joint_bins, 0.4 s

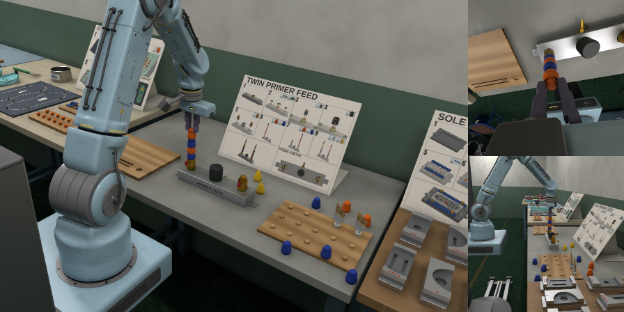R joints -10 24 3 111 -15 52 1, 503 101 180, 0 0 -100, -1 -100 0, 17. Torso joints 507. Base. Camera -342 -562 662, 76 45 -47, 54 -84 7

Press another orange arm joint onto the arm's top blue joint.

128 129 128 129 128 127 129 29 128 128 128 128
